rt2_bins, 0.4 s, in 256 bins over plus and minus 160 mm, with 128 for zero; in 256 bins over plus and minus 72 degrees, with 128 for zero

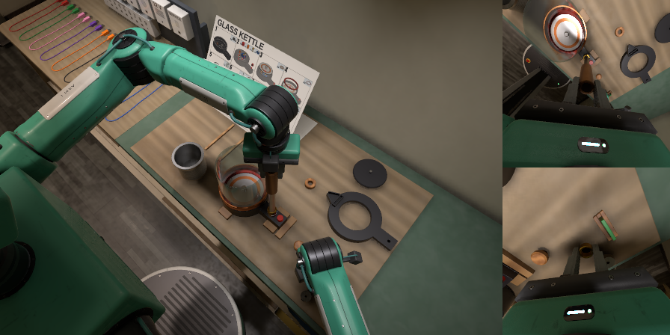R 425 -311 25, 0 0 -100, -50 -87 0, 25. L 498 -120 281, 0 0 -100, 59 -81 0, 28. Base. Camera 217 -350 916, 35 37 -86, 65 -75 -6

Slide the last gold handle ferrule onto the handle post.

0 128 128 128 128 128 128 255 128 128 121 128 128 128 255 128 128 128
